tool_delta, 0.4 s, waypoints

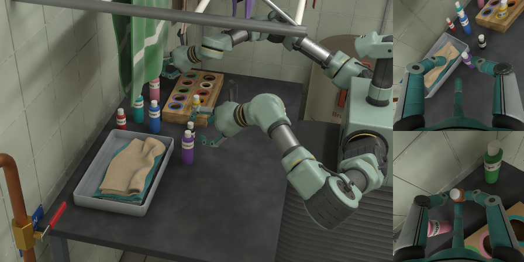R -98 938 1728, -73 54 42, 66 71 24, 19, tips 0 -21 146, 18 10 146, -10 6 144. L 42 856 1248, -63 57 53, 64 0 77, 54, tips 0 35 147, 30 -17 146, -30 -18 147. Base. Camera 1027, 2 57 82, 100 -3 0

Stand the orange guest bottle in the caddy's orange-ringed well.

R483522430507477488485t500507497i494491496m500500500 L500500500500500500501t500499500i500500500m500500500 B500500500
